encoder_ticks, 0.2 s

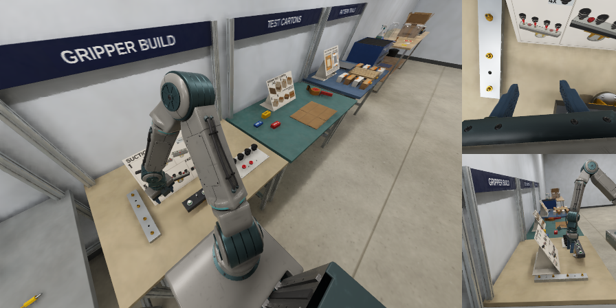R joints 19 35 37 129 -59 23 55, 465 88 145, 15 3 -99, 19 -98 0, 65. Torso joints 614. Base. Camera -17 96 826, 51 -46 -73, -67 -74 0
2266,2444,2466,3520,1373,2312,2676,65,614,0,0,2048

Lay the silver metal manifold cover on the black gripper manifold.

2180,2488,2468,3439,1397,2373,2758,73,615,0,0,2048
